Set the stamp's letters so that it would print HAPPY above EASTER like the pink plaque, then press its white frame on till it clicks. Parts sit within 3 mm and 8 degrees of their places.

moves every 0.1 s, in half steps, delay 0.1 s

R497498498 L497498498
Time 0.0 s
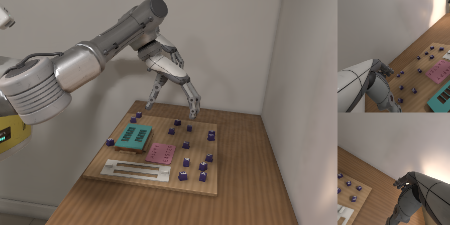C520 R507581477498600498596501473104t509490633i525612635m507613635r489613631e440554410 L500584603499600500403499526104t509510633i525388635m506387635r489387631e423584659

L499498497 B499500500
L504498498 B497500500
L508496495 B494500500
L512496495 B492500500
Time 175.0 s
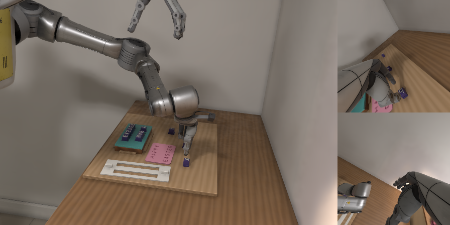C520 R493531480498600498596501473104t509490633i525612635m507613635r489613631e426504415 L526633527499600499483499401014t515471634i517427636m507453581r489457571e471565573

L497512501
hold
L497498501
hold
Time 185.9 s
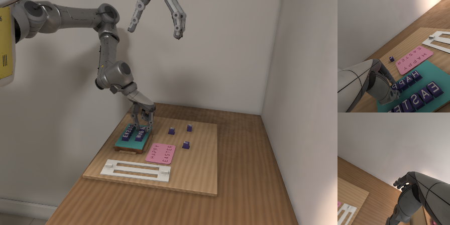C520 R493531481498600498596501473104t509490633i525612635m507613635r489613631e426504414 L484636575498600500401498512006t516465634i517434636m507452568r489454560e431543651

Lt500489497
Lt500489497
Lt500489497
Lt500489497
L497500501t500489497
Lt500489497
L498500499t500489497
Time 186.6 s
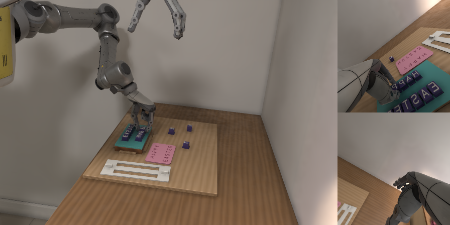C520 R493531481498600498596501473104t509490633i525612635m507613635r489613631e426504414 L484636575498600500401498512006t516465634i517434636m507452568r489454560e431543651

L497500498t500489497
L497502498t500489497
Lt500489497
L497500498t500489497
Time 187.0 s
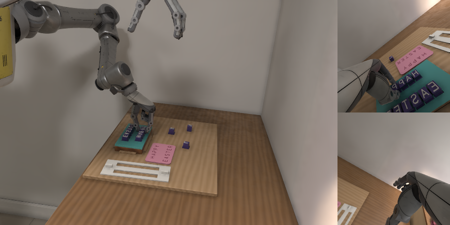C520 R493531481498600498596501473104t509490633i525612635m507613635r489613631e426504414 L484637575498600500401498512006t516465634i517434636m507452568r489454560e432543651

L496500500t500489497
Lt500489497
Lt500489497
Lt500489497
Lt500490497i501511496
L498500499t500496499i501505499
Lt500501500i501500500
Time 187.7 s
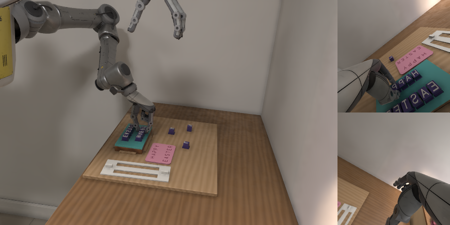C520 R493531481498600498596501473104t509490633i525612635m507613635r489613631e426504414 L484637575499600500401498512006t516465634i517433636m507452568r489454560e431544651

Li500499500
Li500499500
Lt500501500i499498500
Lt500502500i500497500
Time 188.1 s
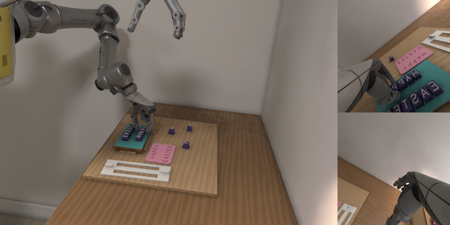C520 R492531481498600498596501473104t509490633i525612635m507613635r489613631e426504414 L484637575498600500401498512008t516466634i517433636m507452568r489454560e431544651

Lt499505499i499493500m500500502r500501502
Lt499504500r500502505
Li499493500m500502508r500501506
L498498499m499502508r500501506
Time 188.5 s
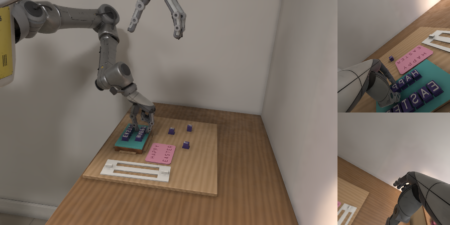C520 R492531481498600498596501473104t509490633i525612635m507613635r489613631e426504414 L484637575498600500401498512014t515470634i517429635m507452569r489455562e431544651

Lm499501507r500501506
L498496499i499496501m499500505r500501505
Lt500495499i500503500m500499503
Lt501490498i501509499m500499500r500500498
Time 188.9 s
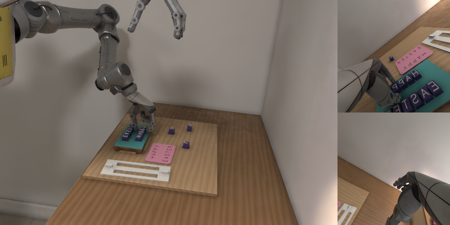C520 R493531481498600498596501473104t509490633i525612635m507613635r489613631e426504414 L484637575498600500401498512017t515472635i516423635m507454577r489456570e431543651

Lt501488497i502514497m500500496
Lt499504500i500501500m500500502r500500501
Lt499507501m500500502
L498498499t499508501i499496501
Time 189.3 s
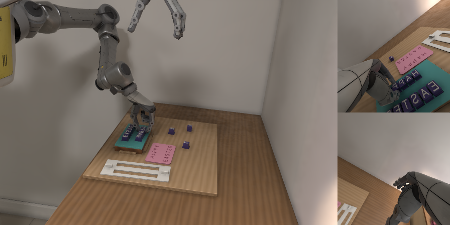C520 R492531481498600498596501473104t509490633i525612635m507613635r489613631e426504414 L484636575498600500401498512007t516465633i517431634m507453577r489457569e431543651

Ri498500500m499490500r500496501 Lt499503501m500499501
Ri495500500m498463491r499475498 Lm500500501
Ri493500500m499441467r499439478 Lt500499500i500501500m500500501
Ri494500499m501449450r500437450 Li500501500
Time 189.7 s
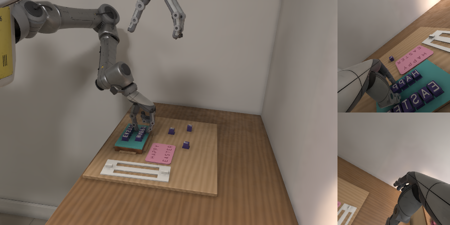C520 R493531481498600498596501473099t509490633i523612635m505598634r488605632e426504414 L484637575498600500401498512016t515472634i516427635m507453580r489456572e431543651

Rr502461445
Rr502490463
Rm501498492
Rm500499495r500500496
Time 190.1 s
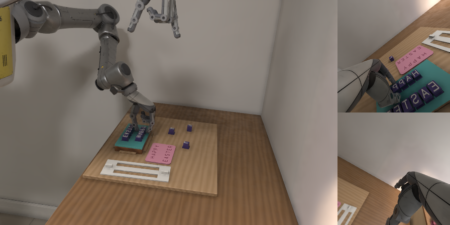C520 R493531481498600498596501473071t509490633i517608636m506548585r489543576e426504414 L484637575498600500401498512014t515471634i516428635m507453580r489456572e431543651

hold
Rr500500499 Le515484490
Re502502501 Le521472484
Re500502500 Le522468483
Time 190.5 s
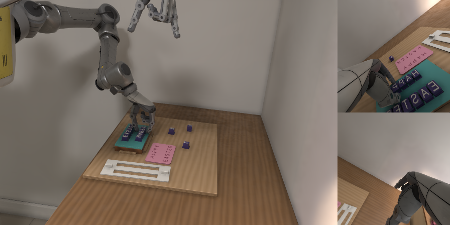C520 R492531481498600498596501473071t509490633i517608636m506547580r489543572e426504414 L484637575498600501401498512014t515471634i516428635m507453580r489456572e432542651

Le523468481
Le524468479
Le524468479
R494500499t500504501i499501500 L498494499e522470478
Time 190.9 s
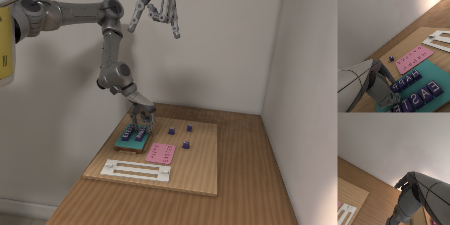C520 R493531481498600498596502473071t509490633i517608636m506547580r489544572e426503414 L484637575499600500401499512014t515471634i516428635m507453580r489456572e437535647

R489506503500504500500t501507501i499497500 L497486498
R480510509500510500500t502510501i500494500 L498474496500500500500
R471518518500516500500t502511500i500491500 L498462492
R464528521500522500500t501509500i500490500e504492516 L499456486500504500500
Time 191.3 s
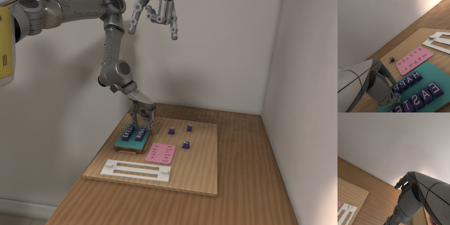C520 R491532482498600498595501470062t510497634i516604636m506547580r489544572e426503415 L484634575499600500401499512014t515471634i516428635m507453580r489456572e438530646

R461538523500526500500t502509500i500490500e501476522 L502464480500516500500e501476494
R458544524500528500500t502509500i500490500e500466528 L505476475500524500500
R459548527500528500500t502510500i500491500e500464535 L507482472500528500500
R460552528499528502500t502509500i500490500e504466544 L510486467500530500500
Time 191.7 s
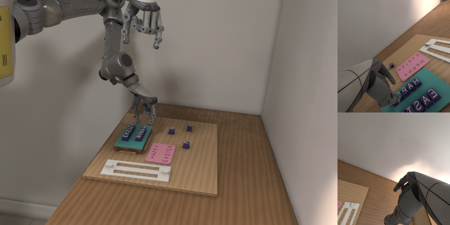C520 R483540487498600499588501453044t512509634i516591636m506547580r489544572e426498419 L485627571499600500403499522014t515471634i516428635m507453580r489456572e437525645

R463554531499530502500t502509500i500490500e507468551 L513486463500530500500
R465554531500530500500t501508500i500489500e511474556 L511486458500530500500
R469554528500530500500t501508500i500493500e513484557 L512488452498530499500
R470554527500530500500t501508500i500493499e515490558 L516490446498530499500
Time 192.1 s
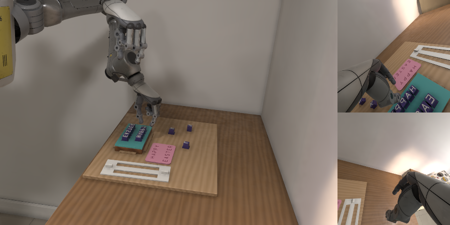C520 R476553494498600499575501434027t514520634i516579636m506546580r489544572e427491429 L488624563499600501410498544014t515471634i516428635m507453580r489456572e441523642

R471556525501528503500t500501500i500497499 L518490443500530500500
R471558525501528503500t500507498i501487497m500501499r500500498e518508555 L519490441500528500500
R475562522500530500500t500501500i499499500m500501500r500500499e517508561 L518494439498528499500
R478560524500530500500t500504500i499499500r500500501 L516498438498530499500
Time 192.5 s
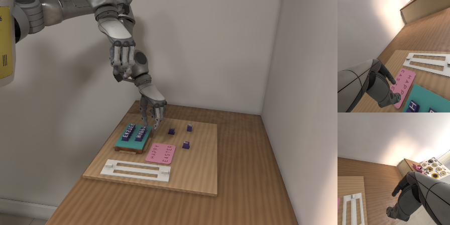C520 R470566500497600500559502419017t515526634i517572635m506547580r489544571e430491441 L493623552499600501422498563014t515471634i516428635m507453580r489456572e448521635

R480562525500528500500m500500501r500500501 L515498439500530500500
R482566522500528500500t501510498i502490498m500500499r500500499 L519498437501530498500
R485568517500528500500t500501500i500500501m500500501r500500499 L520500435498528499500
R486568515500528500500t500505499i500497499m500500499 L519502437500528500500
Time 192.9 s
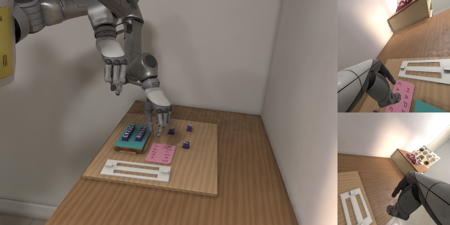C520 R466580505498600500539501408011t515531634i517569635m507547580r489544571e435498452 L498623538499600501439498579014t515471634i516428635m507453580r489456572e457519623

R486568515500528500500t499496501i498506501m500500501r500500501 L518500439500530500500
R485568514502526501500 L518500443498530499500
R486566512502526501500i499504501 L516502446498528499500
R489566510500526500500 L512504452501528498500
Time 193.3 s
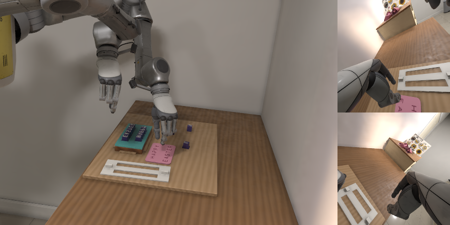C520 R464595508497600501519501402011t515531634i516570635m507547580r489543571e439510459 L503624525499600501458499591014t515471634i516428635m507453580r489456572e464517609

R492568509501528498500i500501500 L512506456500530500500
R494568510501526498500 L509508461500530500500e519510441
R497568510500520500500 L506512466500530500500
R496568507500514500500 L505516473500528500500
